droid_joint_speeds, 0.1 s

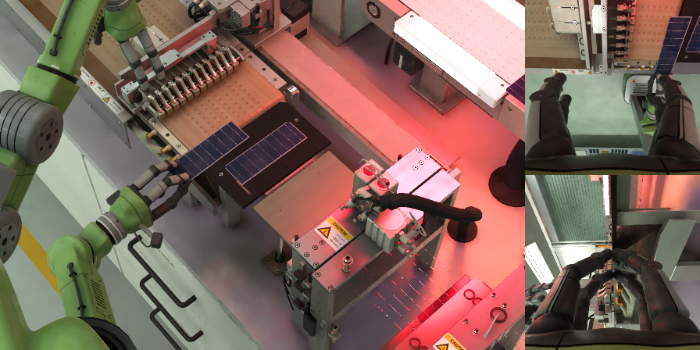R joints -70 11 19 45 61 79 84, 481 227 190, 100 7 0, 0 0 -100, 0, tips 18 -6 147, 18 7 147, -18 8 147, -18 -6 147. L joints 24 11 90 17 72 -162 138, 517 396 358, 0 0 -100, 0 -100 0, 126, tips 18 74 147, 18 -74 147, -18 -74 147, -18 74 147. Torso joints 773. Camera 34 -581 1592, 34 42 -84, 76 -65 -2

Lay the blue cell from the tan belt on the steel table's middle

[0.00, -0.13, 0.15, 0.17, 0.09, -0.02, -0.19, 1.00, 0.000, 0.029, -0.018, 0.000, -0.050, -0.028, 0.000, -0.048, -0.025, 0.000, 0.045, -0.029, 0.00, 0.00, 0.00, 0.00, 0.00, 0.00, 0.00, 0.00, 0.000, 0.000, 0.000, 0.000, 0.000, 0.000, 0.000, 0.000, 0.000, 0.000, 0.000, 0.000, 0.000]
